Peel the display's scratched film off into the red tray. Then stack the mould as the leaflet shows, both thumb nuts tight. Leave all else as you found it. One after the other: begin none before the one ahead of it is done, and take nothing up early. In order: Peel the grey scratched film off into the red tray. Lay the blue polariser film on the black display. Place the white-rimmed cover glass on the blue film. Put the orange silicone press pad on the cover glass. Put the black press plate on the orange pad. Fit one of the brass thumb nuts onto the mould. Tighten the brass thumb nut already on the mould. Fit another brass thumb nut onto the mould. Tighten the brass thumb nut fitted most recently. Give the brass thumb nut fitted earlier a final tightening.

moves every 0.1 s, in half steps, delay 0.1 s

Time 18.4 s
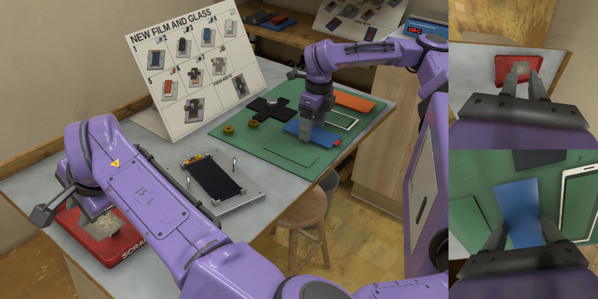C537 R562663484500600500564500577069e639617511 L440629377463586535435449556026e519592298

R500496500
R500476500
R498450498
R491420492
R477404483500502500500
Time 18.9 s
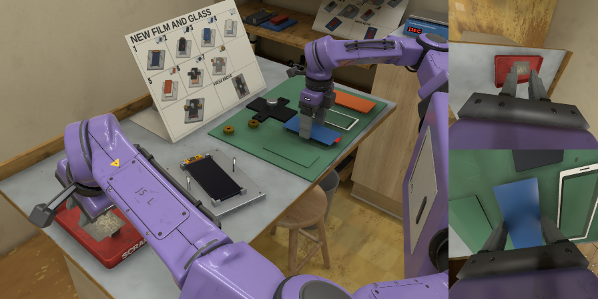C537 R562659484500600500564500577069e639616511 L440629377463586535435449556026e519592298

R451412463500508500500
R425434441500512500500 L500500500
R405464427500514500500
R394484420500514500500e376432486
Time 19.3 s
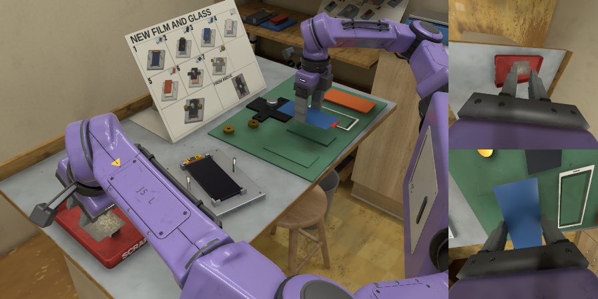C537 R555645479500600500567500574069e628607512 L440629377463586535435449556026e519592298

R390496419498514502500
R389500419498516502500
R387502418500516502500
R385502418500516502500
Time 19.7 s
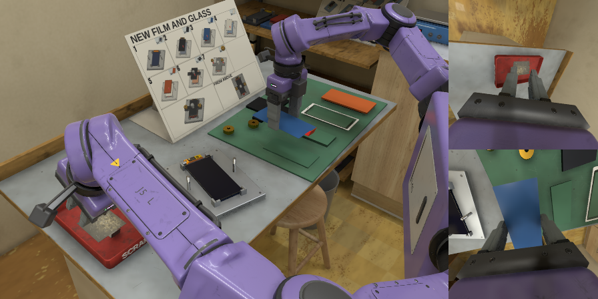C537 R537642465501600500573499568069e607595508 L440629377463586535435449556026e519592298

R385504418500516502500e381474436
R387504418500516502500e386484429
R386504420499516504500e392492422
R387504425499516504500e400496415
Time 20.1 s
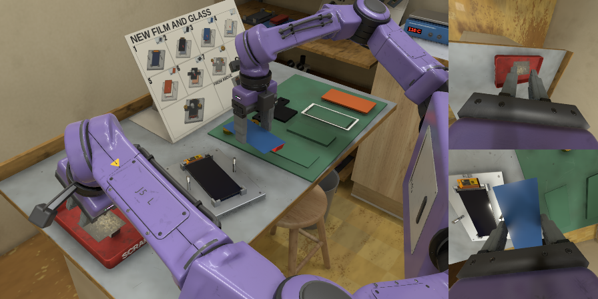C537 R517642451501600500579499561069e585589497 L440629377463586535435449556026e519592298

R396514431499514504500e410506415
R409528438500512502500e423516422
R436542456500508502500
R463548474
